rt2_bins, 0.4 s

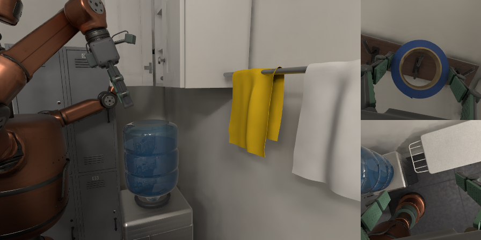R 441 -421 1509, 34 0 -94, 0 -100 0, 138. L 820 410 1788, 100 0 6, 0 -100 0, 111. Camera 381 -1054 1574, 34 92 -18, 94 -34 0

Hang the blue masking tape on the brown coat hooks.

0 128 128 128 128 128 128 0 154 129 118 127 131 127 68
